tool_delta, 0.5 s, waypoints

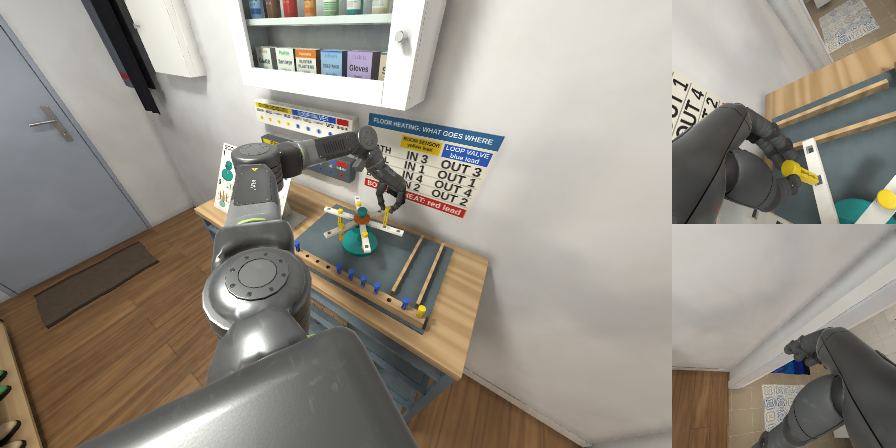R 573 28 -12, -1 100 0, 90 1 43, 96, tips 15 -12 123, 21 106 124, 4 106 125, -13 107 122, -28 104 102. L 168 426 579, 1 100 -3, -95 2 31, 10, tips 15 -32 124, 23 -57 126, 6 -57 125, -10 -43 56, -22 -42 51. Base. Head 65 40. Camera 637, 0 65 76, 100 0 0

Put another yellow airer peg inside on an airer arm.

R500500500 L500500513502502499490t502486496i498509497m500504498r500500500l501500500 B500500500
